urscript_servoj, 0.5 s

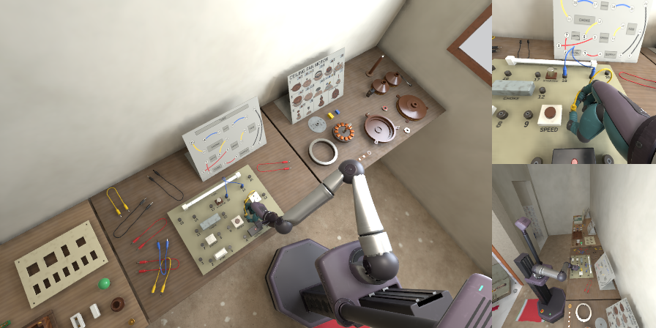R joints 6 85 61 114 28 -62 -31, 427 368 41, 2 51 -86, 100 -4 0, 1, tips 17 34 106, 18 56 109, 7 45 63, -11 43 56, -22 42 51. Torso joints 734. Base. Camera 186 567 1323, 36 -20 -91, -30 -95 9
servoj([0.1104, 1.4864, 1.0612, 1.9984, 0.4899, -1.0814, -0.5465])
rq_move(252)
set_thumb([0.017, 0.034, 0.106])
set_index([0.018, 0.056, 0.109])
set_middle([0.007, 0.045, 0.063])
set_ring([-0.011, 0.043, 0.056])
set_little([-0.022, 0.042, 0.051])
set_torso([0.734])
set_base([0.000, 0.000, 0.0000])

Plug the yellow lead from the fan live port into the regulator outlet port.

servoj([0.1081, 1.4981, 1.0503, 1.9931, 0.4751, -1.0802, -0.5396])
rq_move(255)
set_thumb([0.020, 0.054, 0.095])
set_index([0.023, 0.037, 0.095])
set_middle([0.007, 0.045, 0.062])
